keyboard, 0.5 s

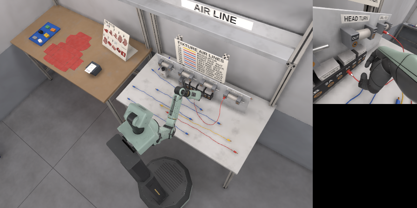R 84 1811 1109, 6 93 37, 97 3 -24, 11, tips 23 35 129, 24 78 130, 8 53 90, -13 48 80. Base. Camera 1925, -13 86 50, 99 15 0

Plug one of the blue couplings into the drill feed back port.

> a2 r9 s24 k10 q15 l2
